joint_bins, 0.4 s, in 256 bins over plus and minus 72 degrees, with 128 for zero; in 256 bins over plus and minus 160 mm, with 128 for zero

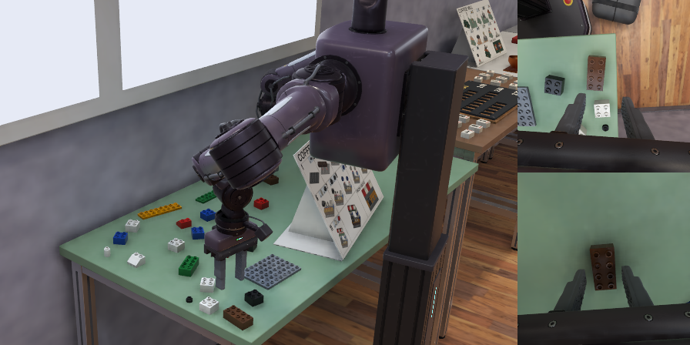R joints 76 63 -108 79 -58 0 -48, 460 -427 42, 0 0 -100, 42 91 0, 45. L joints 92 93 -131 141 -63 -29 111, 212 298 111, 0 0 -100, 33 94 0, 45. Torso joints 800. Base. Camera -377 1435 917, 39 -83 -40, -90 -44 4

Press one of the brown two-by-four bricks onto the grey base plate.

124 125 127 124 132 128 127 104 128 128 128 128 128 128 128 104 128 128 128 128
